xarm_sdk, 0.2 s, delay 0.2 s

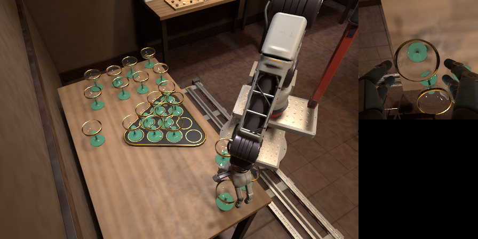R 736 -31 101, 0 0 -100, -69 -73 0, 104, tips 18 -60 147, 18 60 147, -18 60 147, -18 -60 147. Base. Camera 1179 -32 927, -61 -28 -75, -39 92 -2
arm.set_servo_cartesian([735.7, -31.0, 101.1, 179.9, 0.0, -43.5])
arm.set_gripper_position(700)
arm.move_thumb(18.2, -60.2, 147.1)
arm.move_index(18.4, 59.7, 147.0)
arm.move_middle(-18.4, 59.5, 146.9)
arm.move_ring(-18.4, -59.7, 146.9)
base.move(0.0, 0.0, 0.0)

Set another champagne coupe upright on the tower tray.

arm.set_servo_cartesian([734.7, -30.9, 94.6, 179.9, -0.1, -43.5])
arm.set_gripper_position(644)
arm.move_thumb(18.2, -54.2, 147.1)
arm.move_index(18.4, 55.7, 147.0)
arm.move_middle(-18.4, 55.5, 146.9)
arm.move_ring(-18.4, -55.7, 146.9)
